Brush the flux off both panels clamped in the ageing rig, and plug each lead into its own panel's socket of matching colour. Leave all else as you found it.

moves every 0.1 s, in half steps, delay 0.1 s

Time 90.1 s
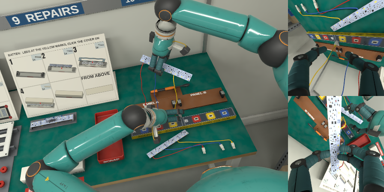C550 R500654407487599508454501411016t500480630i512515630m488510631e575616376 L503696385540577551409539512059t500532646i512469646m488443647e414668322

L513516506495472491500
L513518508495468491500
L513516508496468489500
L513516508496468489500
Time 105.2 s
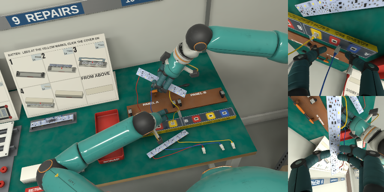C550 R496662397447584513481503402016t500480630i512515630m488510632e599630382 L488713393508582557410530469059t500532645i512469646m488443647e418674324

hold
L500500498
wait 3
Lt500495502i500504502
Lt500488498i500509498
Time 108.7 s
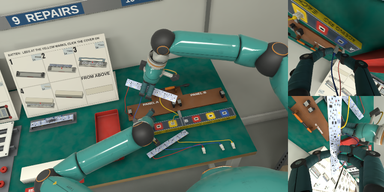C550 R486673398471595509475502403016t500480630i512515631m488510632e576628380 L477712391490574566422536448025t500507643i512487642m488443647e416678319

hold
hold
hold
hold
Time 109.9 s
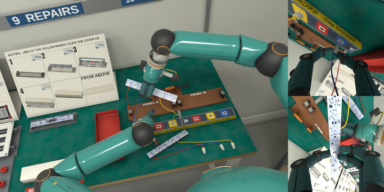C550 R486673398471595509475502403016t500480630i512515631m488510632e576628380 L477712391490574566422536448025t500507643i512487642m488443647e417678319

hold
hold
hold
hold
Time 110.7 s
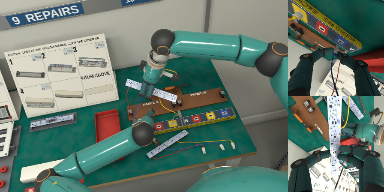C550 R486673398471595509475502403016t500480630i512515631m488510632e576628380 L477712391490574566422536448025t500507643i512487642m488443647e417678319

L498520500499494506500
L500518500499496504500
L500512498
L500510498
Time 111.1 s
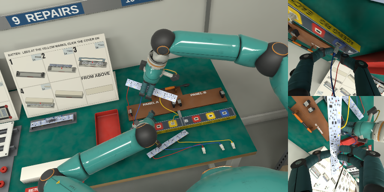C550 R486673398471595509475502403016t500480630i512515631m488510632e576628380 L477716391486574566423533446025t500507643i512487642m488443647e418680320

L500508500
L500508500
L500508500
hold
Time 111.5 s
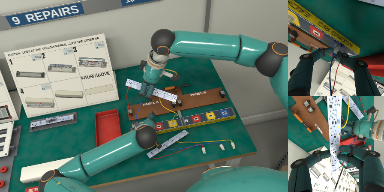C550 R486673398471595509475502403016t500480630i512515631m488510632e576628380 L477717391486574566423533446025t500506643i512486642m488443647e418681319

hold
hold
L500504500
L500506500
L500508500
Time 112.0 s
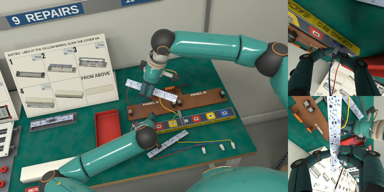C550 R486673398471595509475502403016t500480630i512515631m488510632e576628380 L477718391486574566423534446024t500506643i512486642m488443647e418681319

L500510500
L500512500
L500512498
hold
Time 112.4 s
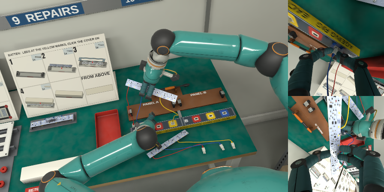C550 R486673398471595509475502403016t500480630i512515631m488510632e576628380 L477719391486574566423534446024t500505642i512486642m488443647e418681319

hold
hold
L500506498
L500508498
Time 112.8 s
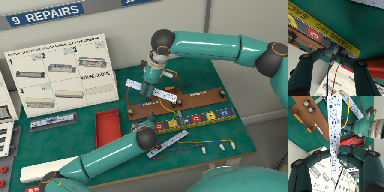C550 R486673398471595509475502403016t500480630i512515631m488510632e576628380 L477719391486574566423534446024t500505642i512486642m488443647e419682318

hold
hold
L502506498t500497499i500505498
L502502498t500501500i500501500
L502500498t500502500i500499500m500498500
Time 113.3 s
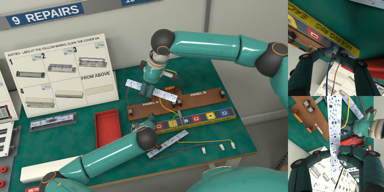C550 R486673398471595509475502403016t500480630i512515631m488510632e576628380 L477719391486574566423534446024t500505642i512485642m488443647e419682318

L500496500t500503500i500498500m500497500
L500494500t500504500i500497500m500496500
L500490498i500497500m500499500
L504490491m500502500e497490506
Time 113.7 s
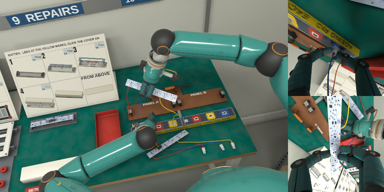C550 R486673398471595509475502403016t500480630i512515631m488510632e576628380 L477718391486574565423533446031t500509642i512483643m488440647e418681319

Re504492499 L505492481t500512502i500492502m500505500
R498498498502502502500 L506490465t500519503i500491503m500506500
R497494493501504504500 L506484452t500519502i500491503m500507500
R496496489503506509500 L504480446496506499500t500512501i500494502m500507500
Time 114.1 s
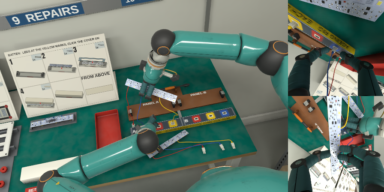C550 R485672398470595510475502403016t500480630i512515631m488510632e576627379 L478716385486574566423533446045t500522645i512475645m488445647e418680319

R494494487504506511500 L497476449494514497500t500506500i500496501m500507500e471480466
R493492484504508513500 L486478465492522497500m500507500e474508439
R491492482505510515500 L477484484491526494500m500507500e472506430
R491492484506510513500 L471486493489528494500m500507500e460466438
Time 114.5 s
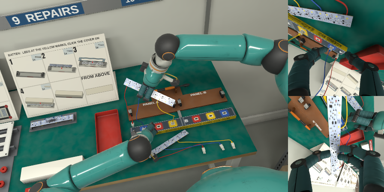C550 R484670395462591515469503405016t500480630i512515631m488510632e579627380 L477711375496578563417533455052t500531645i512470646m488453647e413679310

R492492486504508513500 L466482498489532494500m500507500
R494494489504506511500 L465482502491534492500m500507500
R497498491503506507500 L465482504493534493500m500508500
R497496493501504504500 L463480512497534495500m500508500
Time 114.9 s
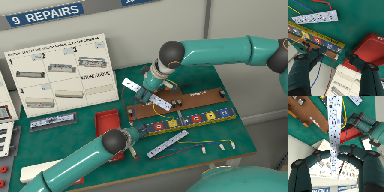C550 R482669392456587521463503407016t500480630i512515631m488510632e583627381 L470708375515582556410534473049t500531645i512470646m488461647e404667297

L460478519501536496500m500508500
L457478523505536497500
L457478527507536497500m500503500
L463480524506530499500
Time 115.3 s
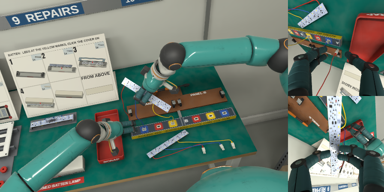C550 R482669392455586522462503408016t500480630i512515631m488510632e583627381 L461703379531580551407537499045t500531645i512470646m488469647e400652289

L474484518504522499500
L486492510502514498500
L495498505
hold
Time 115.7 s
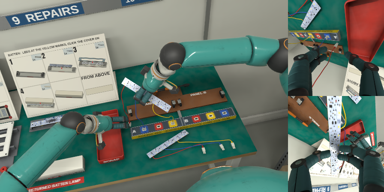C550 R482669392455587521462503408016t500480630i512515631m488510632e583627381 L456700383539578548408538513045t500531645i512470646m488469647e399649288

hold
hold
Lt500501501i500499501m500490501
hold
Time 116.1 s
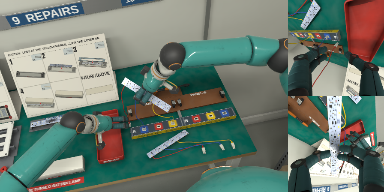C550 R482669392455587521462503408016t500480630i512515631m488510632e583627381 L456700383539578548408538513045t500531645i512470646m488469647e400650288

Li500499500m500490500
Lm500490500
Lm500490500
Lm500490500
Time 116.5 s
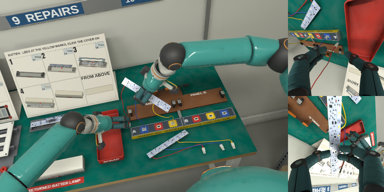C550 R482669392455587521462503408016t500480630i512515631m488510632e583627381 L457700383539579548408538513052t500532646i512469646m488457647e400650288

Lm500490499
Lm500491499
Lm500493499
hold
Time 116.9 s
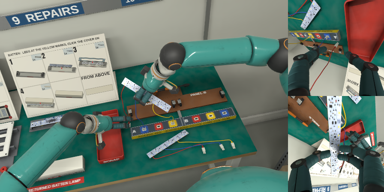C550 R482669392455587521462503408016t500480630i512515631m488510632e583627381 L457700383539579548408538513058t500532646i512469646m488445647e400650288

hold
L507508505504492503500
L514518511508484503500
L523528518511476504500
L528532523513472506500
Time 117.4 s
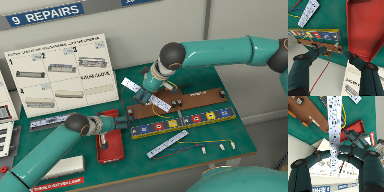C550 R482669392455587521462503408016t500480630i512515631m488510632e583627381 L458702384535578552407536509059t500532646i512469646m488443647e400651289

L524532525511476506500
L518530526509484504500
L510526524506492501500
L506524521
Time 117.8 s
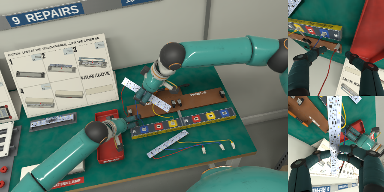C550 R482669392455587521462503408016t500480630i512515631m488510632e583627381 L463709390523574563406533496059t500532646i512469646m488443646e402664294

L503520519
L502514513
L501506506
hold
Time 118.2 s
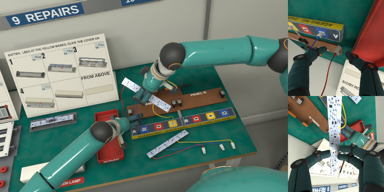C550 R482669392455587521462503408016t500480630i512515631m488510632e583627381 L464713394522573564406533495059t500532646i512469646m488443646e404669297

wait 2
L498500498
hold
L500498500
hold
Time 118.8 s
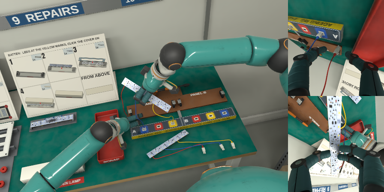C550 R482669392455587521462503408016t500480630i512515631m488510632e583627381 L464713394522573564406533495059t500532646i512469646m488443646e404669297

L500500500
Lt500491499i500506500
Lt500491500i500507500
Lt500487497i500509498
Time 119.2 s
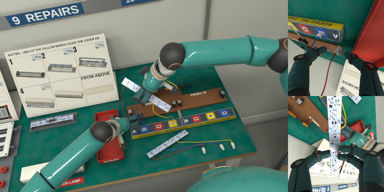C550 R482669392455587521462503408016t500480630i512515631m488510632e583627381 L464713394522573564406533495055t500529646i512471646m488443646e404669297

Lt500488497i500509498
Lt500488497i500509498
Lt500490498i500509497
Lt500491498i500509497
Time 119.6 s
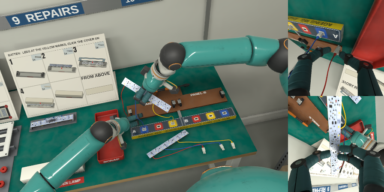C550 R482669392455587521462503408016t500480630i512515631m488510632e583627381 L464713394522573564406533495035t500515643i512481644m488443646e404669297

Lt500491497i500509496
Lt500491497i500509496
Lt500492498i500509496
hold
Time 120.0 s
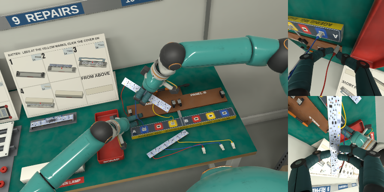C550 R482669392455587521462503408016t500480630i512515631m488510632e583627381 L464713394522573564406533495026t500507641i512487642m488443646e404669297

hold
hold
R503502505499496496500 L498498489
R507504507497492491500 L496496479
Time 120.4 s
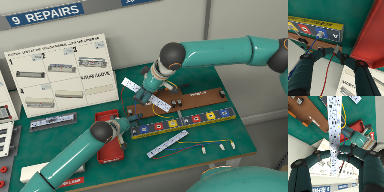C550 R482669392455587521462503408016t500480630i512515631m488510632e583627381 L464713393522573564406533495025t500507642i512487642m488443646e404669297

R510506510498488487500 L497496469
R514508515497486485500 L500498464500498500500
R515510517495486483500 L509498461500492500500
R517512517495484481500 L519496463500484498500
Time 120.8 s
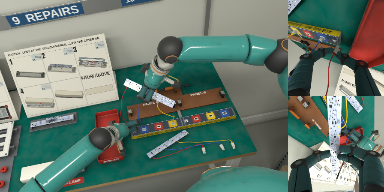C550 R485670394462591515471504404016t500480630i512515631m488510632e581627381 L463712386521573565406533493025t500507642i512487642m488443646e403666292

R516510515497484481500 L532496469500476498500
R514510515497484483500t500504498i500497498m500495497 L545496476502468498500
R515512517497484483500t500501499i500501501 L555496486503466496500
R517512517497486481500 L562498495503468496500
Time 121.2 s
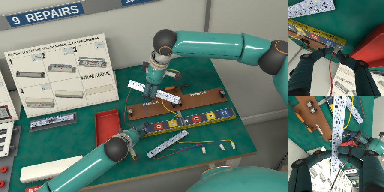C550 R489673398474596508484504401012t500482629i512511628m488510632e578627380 L471711380509572569409535475025t500507642i512487642m488443646e406675293

R517510517497486481500t500502500i500499501m500494497 L568498504502470498500
R516510515495484481500t500503500 L571498513500470498500
R516510515495484481500 L565500524500474498500
R514510515497486483500 L553504534502478498500
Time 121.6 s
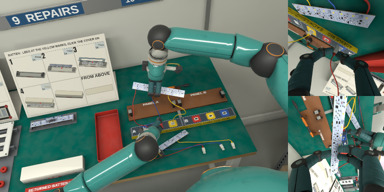C550 R493675401487599503497502400012t500481630i512512629m488510632e572627378 L485711382494571570419537455024t500507642i512487642m488445647e422693310

R512508512498488487500 L535504543500488500500
R509506508500490490500 L520504546500498500500
R505502505 L511504541
L507502530
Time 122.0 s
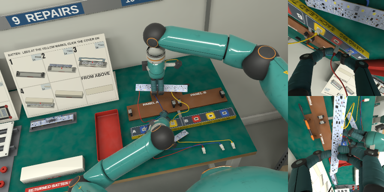C550 R495677404496600501505501400012t500481630i512512629m488510632e567627376 L491712390488571569423537448018t500507642i512487642m488458648e434698321

L507500518
hold
hold
L506498503
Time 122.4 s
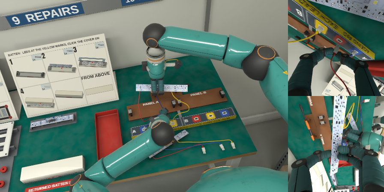C550 R495677404496600501505501400012t500481630i512511629m488510632e567627376 L491713393488571569423538448017t500507642i512487642m488460647e435697323

R502500500498500500500
hold
hold
hold
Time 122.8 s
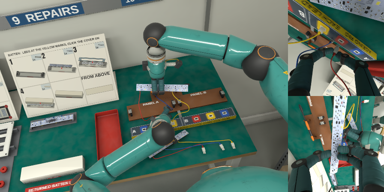C550 R495677404496600500505500400012t500481630i512511629m488510632e566627376 L492712394489571570422538449025t500507642i512487642m488443647e435697323

hold
Rt500505497
hold
hold
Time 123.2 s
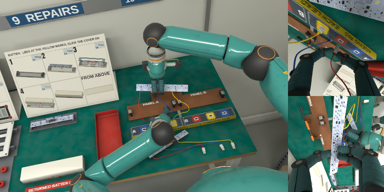C550 R495677404496600500505500400012t500481630i512511629m488510632e566627376 L492712393489571570422538450025t500507642i512487642m488443647e435697323

Rt500506497i500499500m500493497
hold
hold
L500510500501500504500
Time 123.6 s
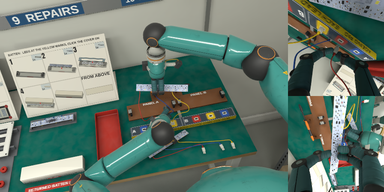C550 R495677404496600500505500400012t500481630i512511629m488510632e566627376 L492712393489571570422538450025t500507642i512487642m488443647e435697323

L500520502501500506500
L502518500
L502512500
L500510500
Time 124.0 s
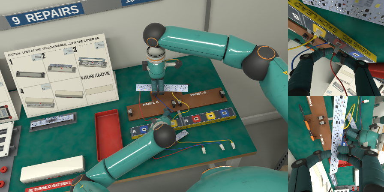C550 R495677404496600500505500400012t500481630i512511629m488510632e566628376 L492716394487570570421536450025t500507642i512487642m488443647e435698322

L498508500
L498508500
L500508500
hold
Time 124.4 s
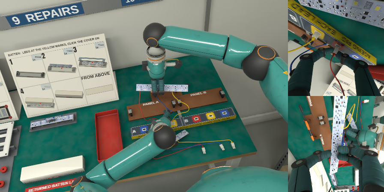C550 R495677404496600500505500400012t500481630i512511629m488510632e566627376 L492717394487570570421536450025t500507642i512487642m488443647e435699321

hold
hold
L500506500
L500508500
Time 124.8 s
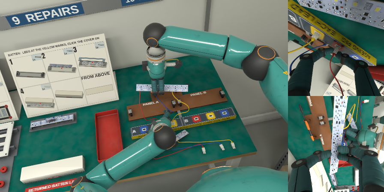C550 R495677404496600500505500400012t500481630i512511629m488510632e566628376 L492717394487570570421536450025t500507642i512487642m488443647e435699321

L500510500
L500510500
L500512498
L500512498
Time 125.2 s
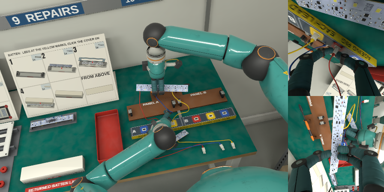C550 R495677404496600500505500400012t500481630i512511629m488510632e566627376 L492718394487570570421536450024t500506642i512486642m488443647e435699321

L500510500
L500508500
hold
hold
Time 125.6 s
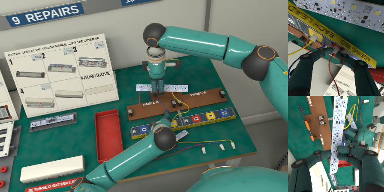C550 R495677404496600500505500400012t500481630i512511629m488510632e566628376 L492719394487570570421536450024t500506642i512486642m488443647e435699320

hold
hold
hold
Rt500505497m500494497
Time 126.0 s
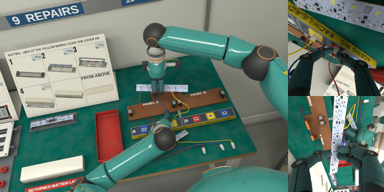C550 R495677404496600500505500400012t500481630i512511629m488510632e566628376 L492719394487570570421536450024t500506642i512486642m488443647e435699320

hold
hold
Ri500500501
hold
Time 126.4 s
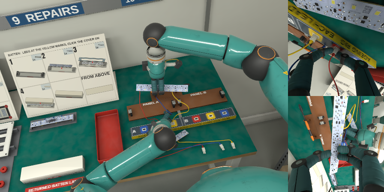C550 R495677404496600500505500400012t500481630i512511629m488510632e566628376 L492719394487570570421536450024t500506642i512486642m488443647e435699320

Rm500495497
Rt500504498
Ri500501500
L500502500
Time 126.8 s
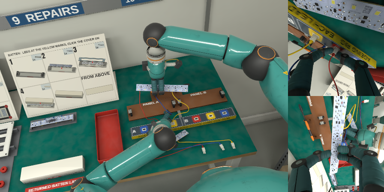C550 R495677404496600500505500400013t500481630i512511629m488510632e566627376 L492719394487570570421536450024t500506642i512486642m488443647e435699320

L500500500
L500498500
L500494500
L500490500
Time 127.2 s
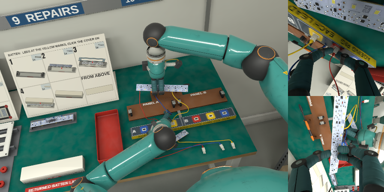C550 R495677404496600500505500400013t500481630i512511629m488510631e566628376 L492719394487570570421536450025t500506642i512486642m488443647e435699321

L502486500
L502482500
L500482500
L500488498
